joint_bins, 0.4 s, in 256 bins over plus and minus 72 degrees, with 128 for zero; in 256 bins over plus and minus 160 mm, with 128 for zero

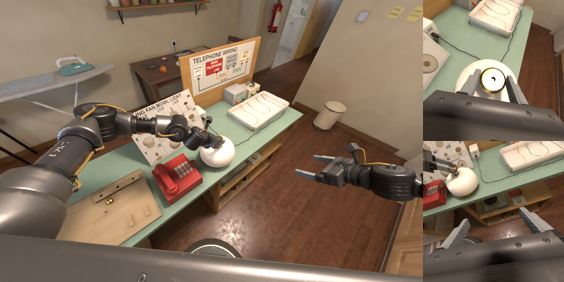R joints 92 87 -116 131 -20 -13 -99, 453 -351 228, 60 47 -64, 61 -79 0, 110. L joints 79 22 -103 100 -28 -41 -70, 620 11 167, 63 -42 -65, -56 -83 0, 55. Torso joints 815. Base. Head 5 49. Camera 128 6 708, 66 5 -75, 8 -100 0

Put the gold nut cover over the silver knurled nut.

128 128 128 128 128 128 128 254 125 128 126 125 134 128 123 119 128 128 128 128 128 128
